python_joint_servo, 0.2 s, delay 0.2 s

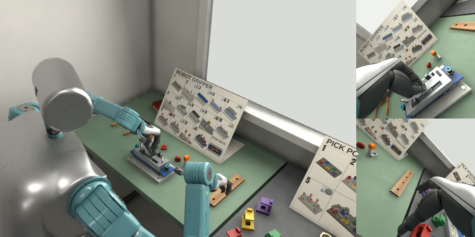R joints 36 35 -14 130 30 -104 33, 488 -255 108, 0 0 -100, 100 0 0, 96, tips 15 -12 123, 21 106 124, 4 106 125. L joints 81 32 -78 121 38 -97 84, 500 98 96, 0 0 -100, -100 -8 0, 2, tips 16 -36 124, 21 -52 125, 4 -54 126. Torso joints 233. Base. Camera -133 -734 970, 56 60 -57, 75 -67 3
right.servo_j([0.621, 0.606, -0.250, 2.267, 0.524, -1.821, 0.568])
right.gripper.move(0.096)
right.move_thumb(0.015, -0.012, 0.123)
right.move_index(0.021, 0.106, 0.124)
right.move_middle(0.004, 0.106, 0.125)
left.servo_j([1.411, 0.564, -1.358, 2.105, 0.670, -1.700, 1.470])
left.gripper.move(0.002)
left.move_thumb(0.016, -0.036, 0.124)
left.move_index(0.021, -0.052, 0.125)
left.move_middle(0.004, -0.054, 0.126)
torso.move(0.233)
base.move(0.000, 0.000, 0.000)

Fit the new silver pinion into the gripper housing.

left.servo_j([1.401, 0.562, -1.365, 2.096, 0.656, -1.688, 1.470])
left.gripper.move(0.000)
left.move_thumb(0.014, -0.043, 0.122)
left.move_index(0.021, -0.050, 0.125)
left.move_middle(0.004, -0.048, 0.123)
